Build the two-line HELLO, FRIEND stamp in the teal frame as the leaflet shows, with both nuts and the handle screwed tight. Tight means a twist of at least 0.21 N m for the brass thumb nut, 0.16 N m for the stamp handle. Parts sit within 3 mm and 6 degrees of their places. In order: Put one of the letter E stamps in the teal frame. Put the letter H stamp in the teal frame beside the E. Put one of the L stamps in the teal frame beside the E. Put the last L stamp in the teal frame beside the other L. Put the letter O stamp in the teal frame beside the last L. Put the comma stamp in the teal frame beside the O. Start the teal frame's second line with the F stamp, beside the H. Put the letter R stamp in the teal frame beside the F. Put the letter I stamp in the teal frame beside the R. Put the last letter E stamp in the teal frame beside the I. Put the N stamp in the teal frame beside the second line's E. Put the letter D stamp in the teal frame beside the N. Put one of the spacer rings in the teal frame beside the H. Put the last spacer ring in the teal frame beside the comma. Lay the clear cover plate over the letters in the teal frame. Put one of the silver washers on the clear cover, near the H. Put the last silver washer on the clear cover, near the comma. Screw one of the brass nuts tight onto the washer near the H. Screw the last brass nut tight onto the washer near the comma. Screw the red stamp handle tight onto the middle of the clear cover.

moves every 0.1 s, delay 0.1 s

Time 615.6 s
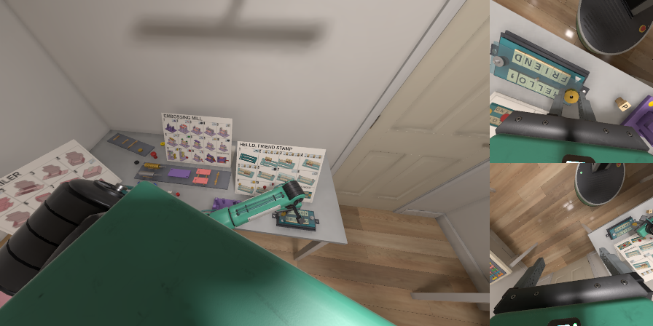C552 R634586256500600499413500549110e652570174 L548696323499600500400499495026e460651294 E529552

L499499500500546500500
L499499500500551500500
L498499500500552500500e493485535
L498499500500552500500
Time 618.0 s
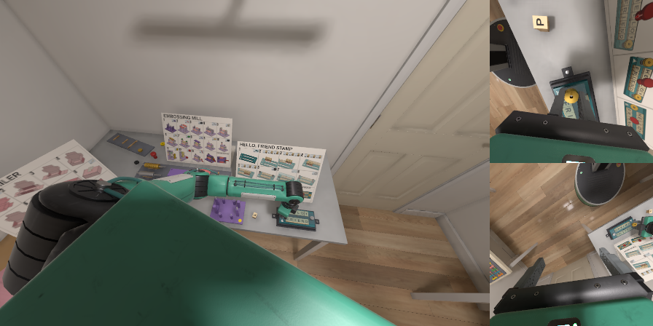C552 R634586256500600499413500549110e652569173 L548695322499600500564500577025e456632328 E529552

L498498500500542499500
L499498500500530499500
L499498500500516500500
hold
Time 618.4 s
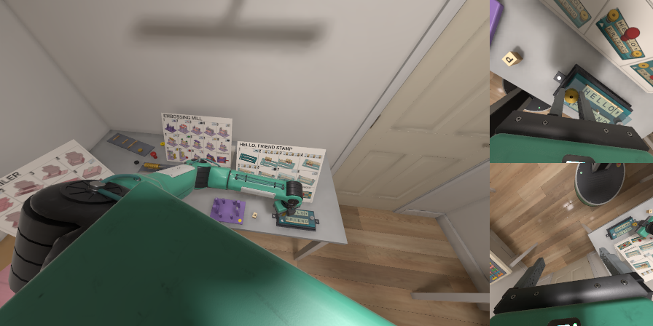C552 R634586256500600499413500549110e652569173 L548695322500600500596500527025e457626335 E529552

hold
L499498500500510499500
L499498500500523499500
L499498500500537500500
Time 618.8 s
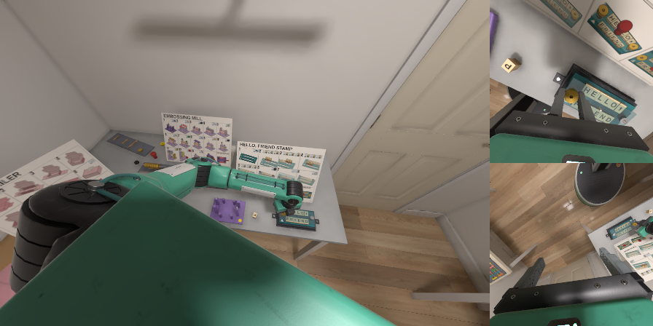C552 R634586256500600499413500549110e652569173 L548695322500600500599500516025e457625336 E529552

L499498500500546500500
L499498500500551499500
L499498500500552499500
L499498500500552499500
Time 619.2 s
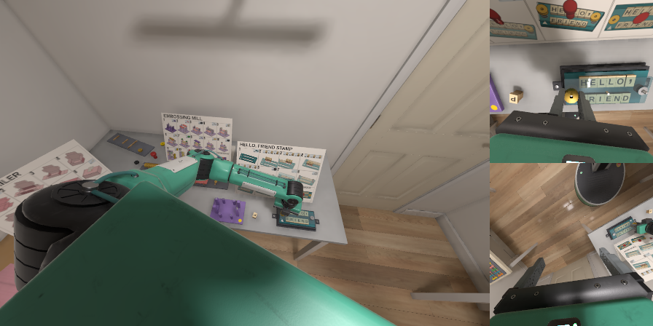C552 R634586256500600499413500549110e652569173 L548695322500600500589500455025e460618341 E529552

L499497500500550499500
L499498500500542500500
L498498500500530500500
L498498500500516499500
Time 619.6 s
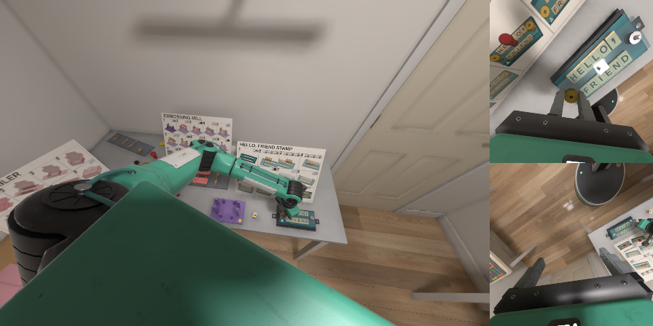C552 R634586256500600499413500549110e652569173 L548695322500600499539500408025e463612345 E529552

hold
hold
L499498499500500500514
L499498499500500500510
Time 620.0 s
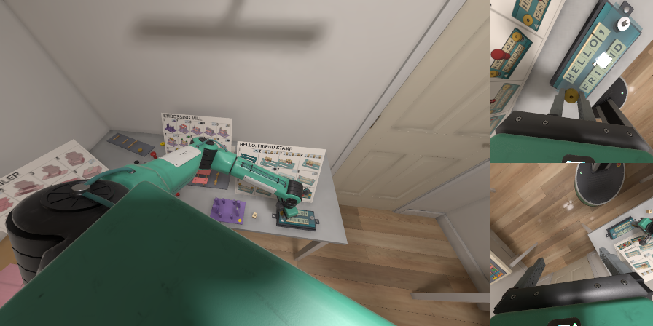C552 R634586256500600499413500549110e652569173 L548695322500600499525499403025e463610346 E529552

hold
hold
L499500500500498500500
L498500500500490500500
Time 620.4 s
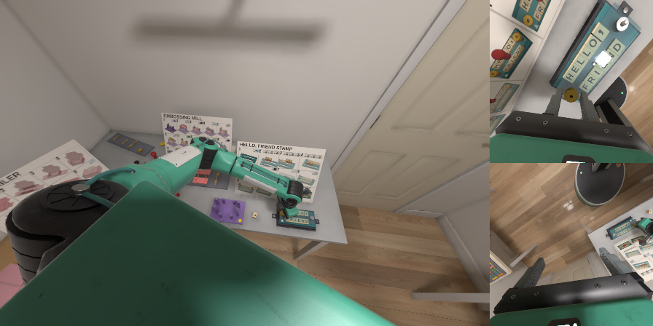C552 R634586256500600499413500549110e652569173 L548695322500600499525499403035e463610346 E529552

L498500500501479500500
L498499499501466500500
L499499499500455500500
L499499500500450500500
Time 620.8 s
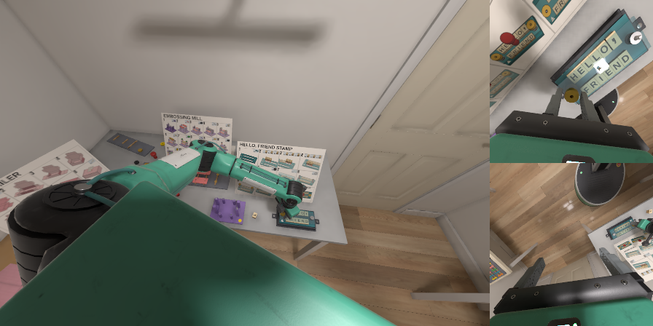C552 R634586256500600499413500549110e652569173 L548695322500600500552500415035e462613344 E529552

L499499500500450500500e495514490
L499499499501450500500
L499499499501450500500
L499499498500450500500
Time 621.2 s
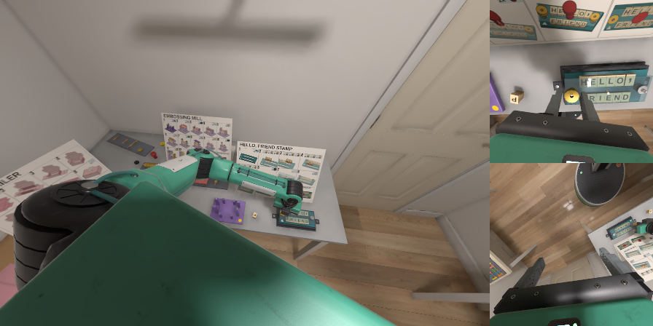C552 R634586256500600499413500549110e652569173 L548695322500600500596500472035e459620340 E529552

L499499499500450500500
L499500500501450500500
L499500500501450500500
L499500500500450500500
